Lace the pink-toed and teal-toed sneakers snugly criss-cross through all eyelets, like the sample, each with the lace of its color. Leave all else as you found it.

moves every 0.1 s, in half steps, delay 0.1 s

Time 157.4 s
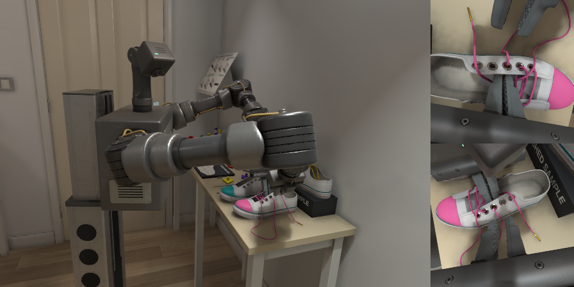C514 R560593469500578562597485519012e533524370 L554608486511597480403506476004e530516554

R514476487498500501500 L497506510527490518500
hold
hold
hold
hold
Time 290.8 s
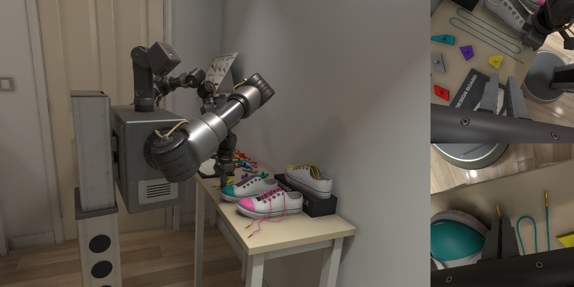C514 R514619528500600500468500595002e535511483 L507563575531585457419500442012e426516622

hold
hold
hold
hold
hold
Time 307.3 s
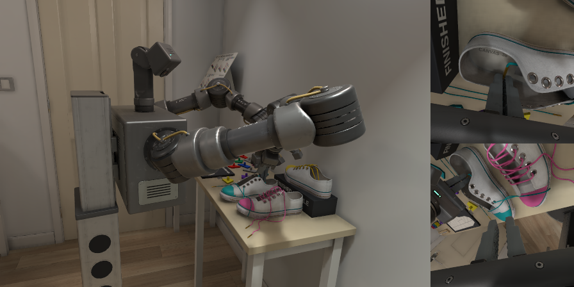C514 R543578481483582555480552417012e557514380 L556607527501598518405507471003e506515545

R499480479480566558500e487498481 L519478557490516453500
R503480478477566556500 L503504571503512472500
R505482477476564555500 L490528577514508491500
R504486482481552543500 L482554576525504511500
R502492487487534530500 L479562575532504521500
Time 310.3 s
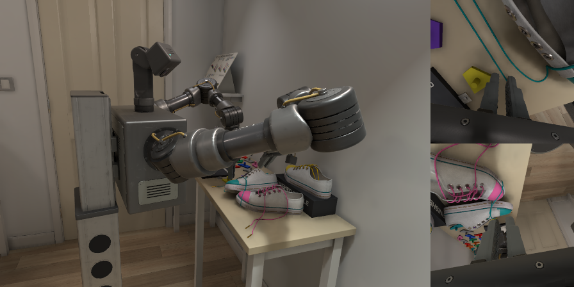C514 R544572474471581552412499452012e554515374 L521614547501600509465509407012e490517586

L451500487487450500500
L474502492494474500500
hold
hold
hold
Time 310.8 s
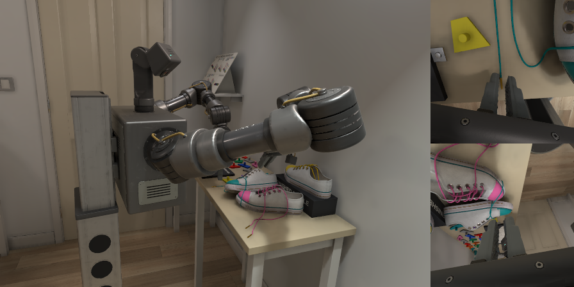C514 R544572474471581551412499452012e554515374 L510614544501600500502500400012e485520594

hold
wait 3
R497498499
hold
hold
R500500500
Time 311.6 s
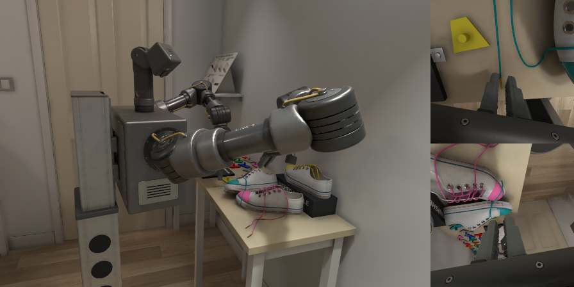C514 R543572474471581551412499452012e554515374 L510614544500600500502500400012e485520594

hold
R499504504497504499500
R496512512494510500500
R491528529485520501500
R485546548475532502500e525464585
R480558560468542500500
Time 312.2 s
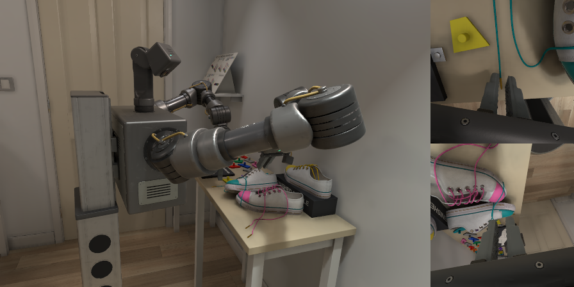C514 R543574476475583550409497458012e555513378 L510614544501600500502500400012e485520594

R478562565468546498500
R478562565471548495500
R477564563473550494500
R479562562475552494500
R479562562476552491500e482482669
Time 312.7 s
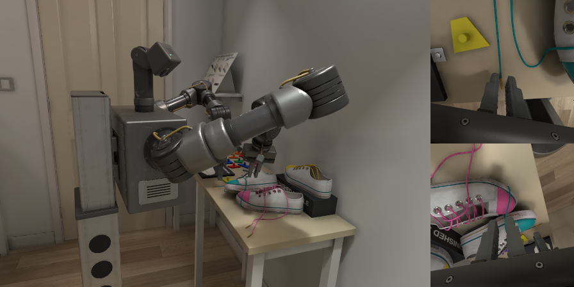C514 R538589492492594534400493496012e560504412 L510614544500600500502500400012e485520594

R482552553480546492500e474488646
R485536537487532494500
R492520520494518496500
hold
hold
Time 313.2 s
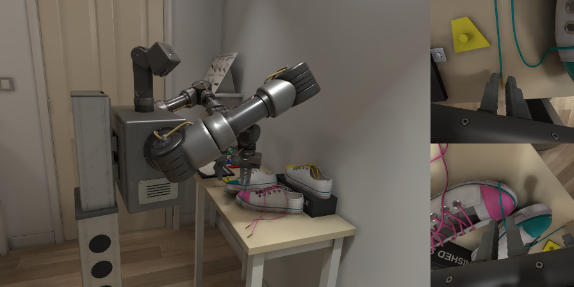C514 R534600503506598520404500528012e556502442 L510614545501600500502500400012e485520594

hold
R500500500500500500500
R500502500
R501516502
R502532506
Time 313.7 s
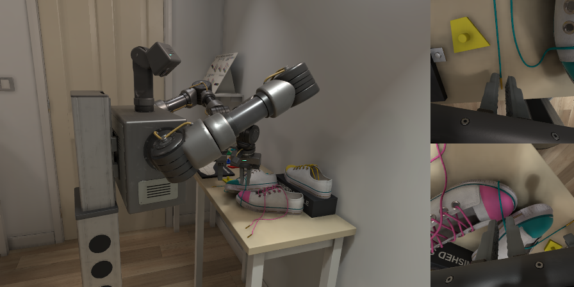C514 R534601503506598520404500529012e556502442 L510614544501600500502500400012e485520594

R503544508
R503544508
R502534506
R501522504
R503514503500500500488
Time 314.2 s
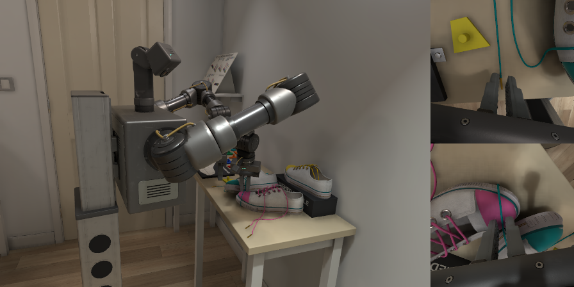C514 R534609504506598520404500529011e558509446 L510614544501600500502500400012e485520594

hold
hold
hold
hold
hold
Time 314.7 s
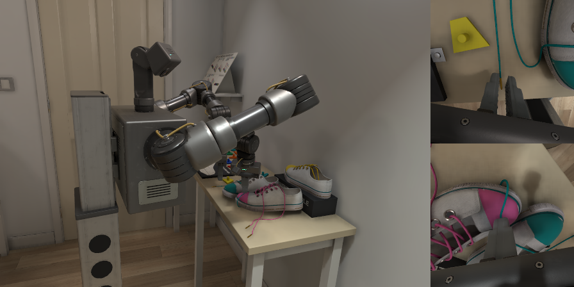C514 R534610505506598520404500529000e559510447 L510614544501600500502500400012e485520594

hold
hold
hold
hold
hold
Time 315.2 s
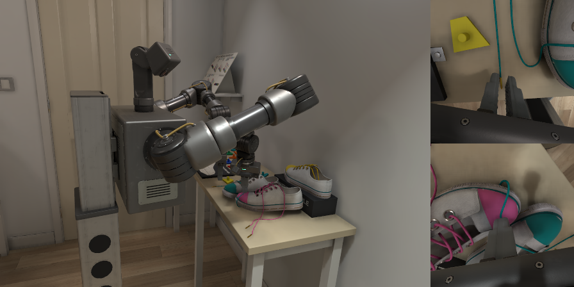C514 R534610505506598520404500529000e559510447 L510614544501600500502500400012e485520594

hold
hold
hold
hold
hold
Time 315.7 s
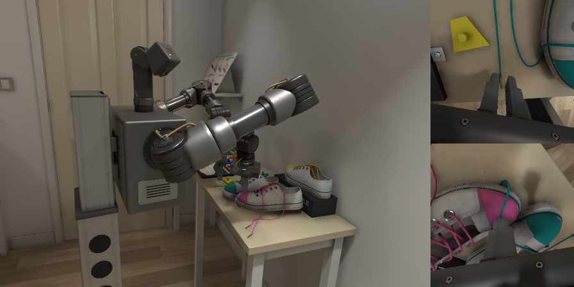C514 R534610505506598520404500529000e559510447 L510614544501600500502500400012e485520594

hold
hold
hold
R502502499
R501496497500500500514
R501486496
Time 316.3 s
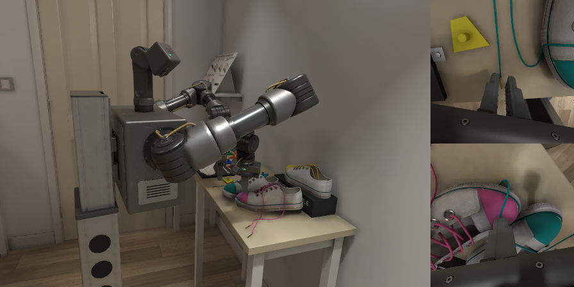C514 R534610505506598520404500529000e558510447 L510614544501600500502500400012e485520594

R498476494
R499474492e490474489
R500474494
R499482496
R499488498
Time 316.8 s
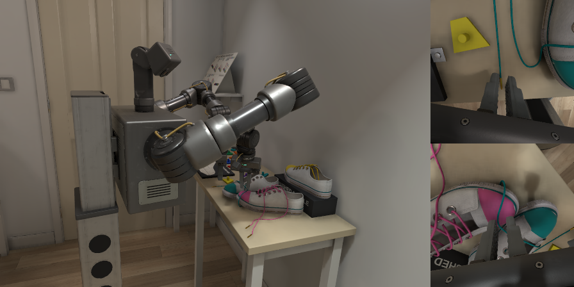C514 R534605503506598520404500529014e557505444 L510614544500600500502500400012e485520594

hold
hold
hold
R506506511492488501500
R513514519481476500500
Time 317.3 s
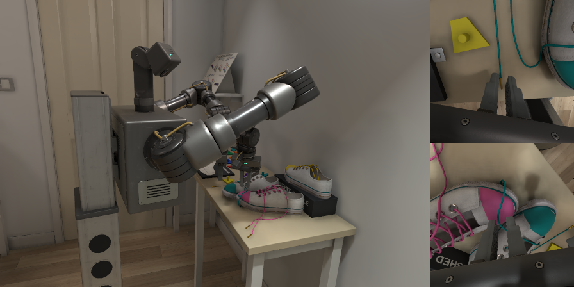C514 R534604503506598520404500529014e557504443 L510614544501600500502500400012e485520594

R518520528472464503500
R521524531470462506500 L501500502
R514526523479472505500
R508528510488486502500
R502526499
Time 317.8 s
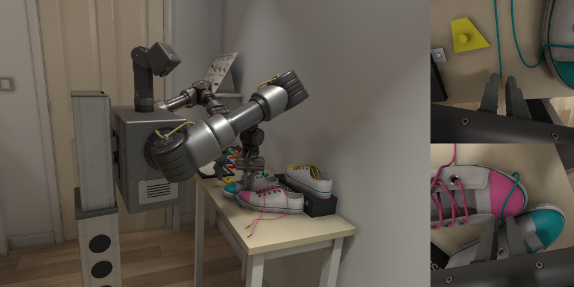C514 R538609509500600501400500504014e554508456 L510614545500600500502500400012e485520594

R501522497500500500486
hold
hold
R503514497
hold
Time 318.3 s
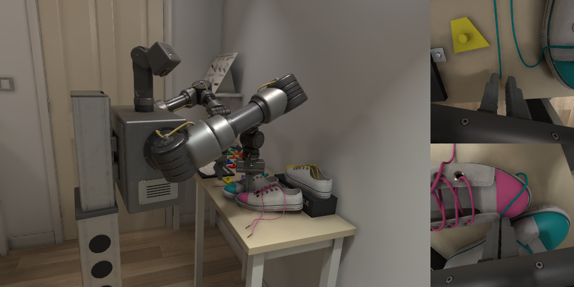C514 R538611509500600500400500503000e554510458 L510614544500600500502500400012e485520594

hold
R499510498500500500500
hold
hold
R497502499
R497496499
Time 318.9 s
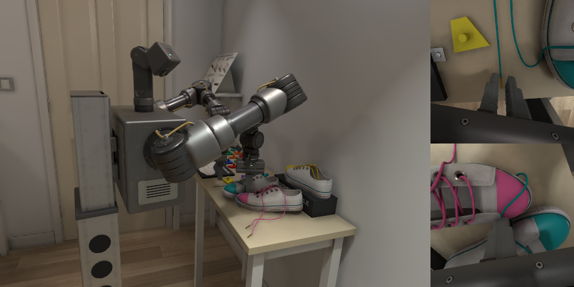C514 R538611509500600500400500503000e554510458 L510614544501600500502500400012e485520594

R497488499e494486496
R499482498
R497484499
hold
hold
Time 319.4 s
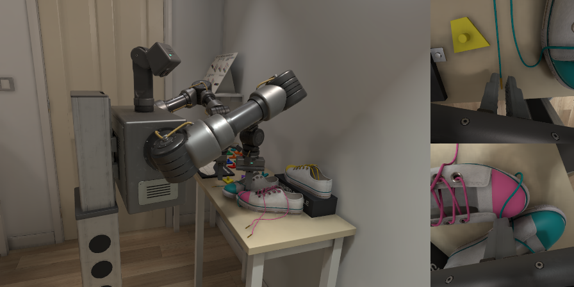C514 R538609509500600500400500503000e553508457 L510614544501600500502500400012e485520594

hold
hold
R496498499
R491498499
R485498499
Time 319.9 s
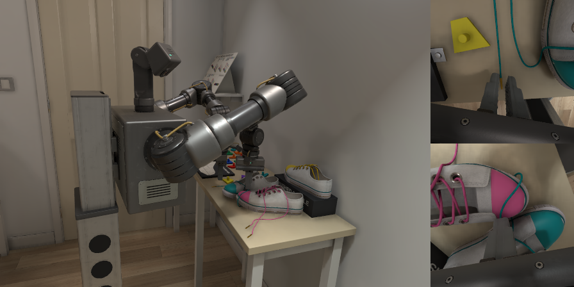C514 R538608509500600500400500503000e553507457 L510614544501600500502500400012e485520594

R482498498
hold
hold
hold
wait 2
R493500498
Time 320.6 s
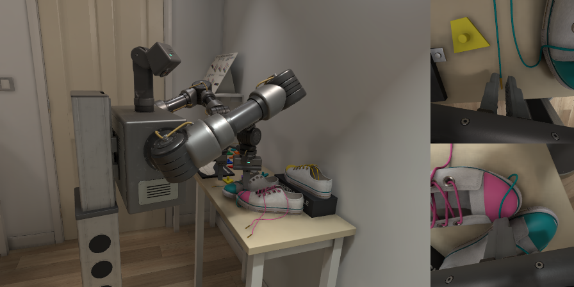C514 R535608509500600500400500503000e552507457 L510614544500600500502500400012e485520594

R486498496
R473498496
R465498495
R458500493
R458502493
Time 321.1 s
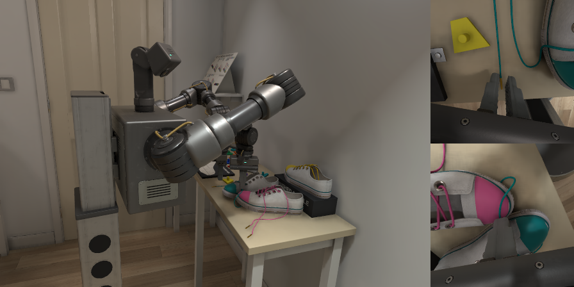C514 R531608508500600500400500503000e552507458 L510614544500600500502500400012e485520594

R456506496
R456508496e486498522
R457510498
R461508496
R468506498
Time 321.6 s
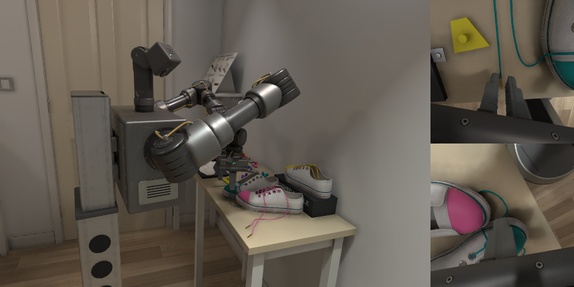C514 R521609507500600500400500503000e549506463 L510614544500600500502500400012e485520594

R480504498
R491502499
hold
hold
hold
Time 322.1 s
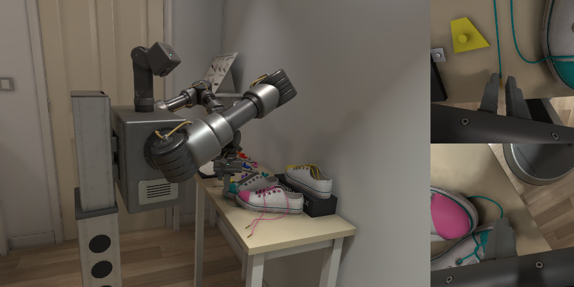C514 R516610506500600500400500503000e548507465 L510614544500600500502500400012e485520594

R502514489
R507528478
R513542470
R514544472
R510542480
R506532487500500500514
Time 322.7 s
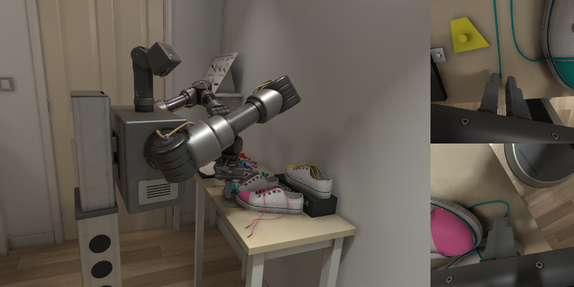C514 R518617502500600500400500503000e551512464 L510614544501600500502500400012e485520594

R502518495
R501508497
hold
R500498500
R500486500
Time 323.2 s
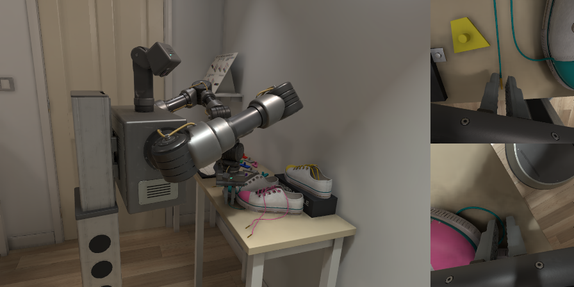C514 R519622500500600500400500503014e553516464 L510614544501600500502500400012e485520594

R500470500e490468491
R500444500
R502422499500498500540
R515408499500486500540
R533406497500470500540
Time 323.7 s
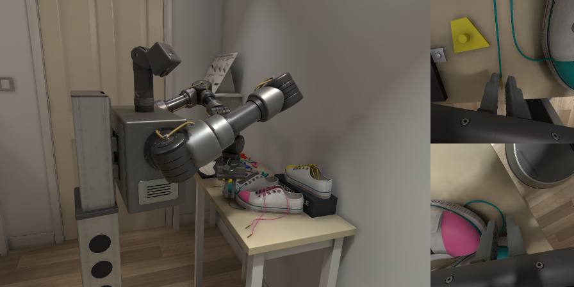C514 R519612500500600500400500503017e551508460 L510614544500600500502500400012e485520594

R558408497500450500540
R575414496500434500540e489444432
R586426492500424500540e489454438
R590442491500418500535e493466448
R590468486500414500500e499484460
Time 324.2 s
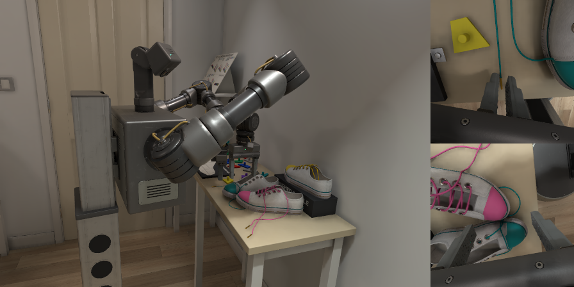C514 R533591499500600501408500461089e549493445 L510614544501600500502500400012e485520594

R592492484499410498500
R589506482499412498500
R583508482499418498500
R565506486500436500500
R541504490500456500500
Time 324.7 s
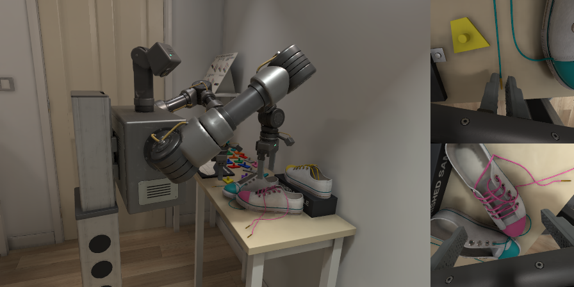C514 R554588496500600500456500410110e550492437 L510614544501600500502500400012e485520594

R520502495499478498500
hold
R500500500501498497500
hold
R500500500500500500500
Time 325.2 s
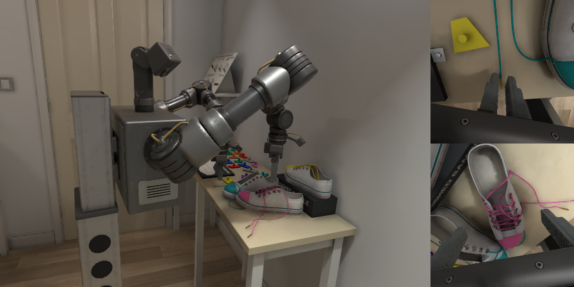C514 R560588494500600500475500403110e551493436 L510614544501600500502500400012e485520594

R500508500
R498522501
R498544501500498500500e512520511
R497564499e520532514
R499576498e530550513
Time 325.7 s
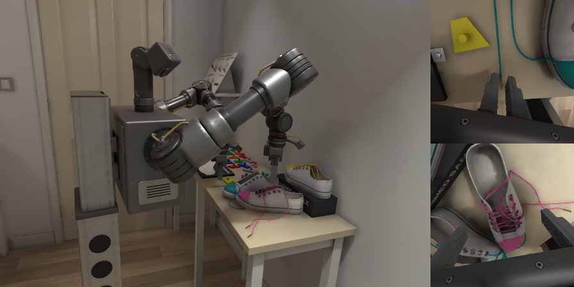C514 R559592494500600500475500403110e552495437 L510614544501600500502500400012e485520594

R500578500e539564510
R500574500e535562509
R500570500
R499558498
R500542500
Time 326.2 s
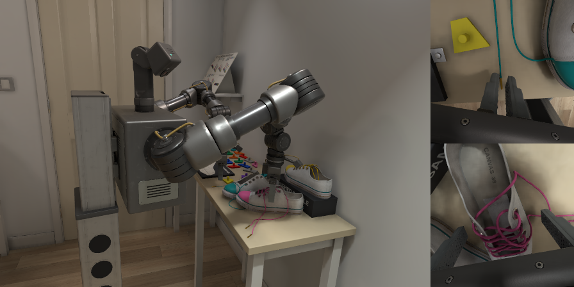C514 R559610494500600500476500403110e559508441 L510614544500600500502500400012e485520594

R500524500
hold
hold
hold
R500500500500500500497
hold
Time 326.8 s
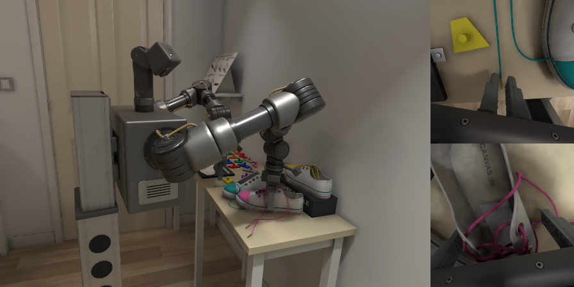C514 R559616494500600500476500403110e561512442 L510614544501600500502500400012e485520594

hold
R498500501500500500497
hold
R500498500500500500497
hold
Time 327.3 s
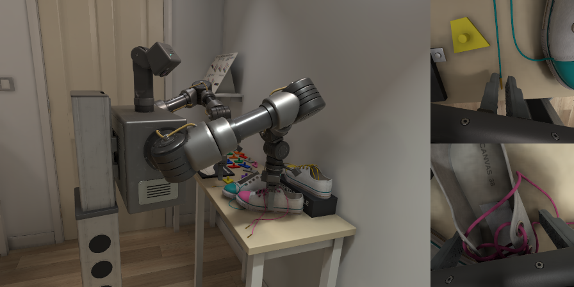C514 R559616494500600500475500403104e561512442 L510614544501600500502500400012e485520594

R500500500500500500497
hold
R500500500500500500497
hold
R500498500500500500497
